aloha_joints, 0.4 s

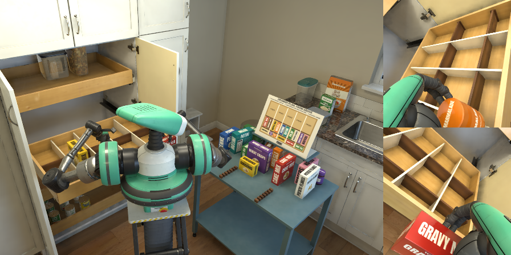R joints 42 37 -32 116 49 -89 17, 478 -122 1112, 0 -1 -100, 87 49 0, 45, tips 15 17 124, 23 76 125, 7 77 125, -10 43 56, -22 41 51. L joints 26 57 -15 124 55 -83 22, 452 247 1111, 1 1 -100, -96 27 0, 48, tips 16 -17 124, 24 -79 125, 7 -79 125, -10 -43 56, -22 -42 51. Torso joints 380. Base. Camera -1143 126 2153, 84 -21 -50, -22 -97 4
[0.454, 0.995, -0.261, 2.166, 0.960, -1.447, 0.390, 0.50, 0.016, -0.017, 0.124, 0.024, -0.079, 0.125, 0.007, -0.079, 0.125, -0.010, -0.043, 0.056, -0.022, -0.042, 0.051, 0.738, 0.641, -0.556, 2.023, 0.847, -1.550, 0.294, 0.46, 0.015, 0.017, 0.124, 0.023, 0.076, 0.125, 0.007, 0.077, 0.125, -0.010, 0.043, 0.056, -0.022, 0.041, 0.051, 0.380, 0.000, 0.000, 0.000]

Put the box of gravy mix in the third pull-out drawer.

[0.238, 1.097, -0.060, 2.184, 1.066, -1.367, 0.315, 0.34, 0.020, -0.060, 0.109, 0.022, -0.056, 0.120, 0.006, -0.056, 0.118, -0.011, -0.043, 0.056, -0.022, -0.042, 0.051, 0.896, 0.389, -0.719, 1.758, 0.701, -1.527, 0.340, 0.31, 0.020, 0.060, 0.108, 0.021, 0.054, 0.120, 0.006, 0.055, 0.118, -0.011, 0.042, 0.056, -0.021, 0.041, 0.051, 0.380, 0.000, 0.000, 0.000]
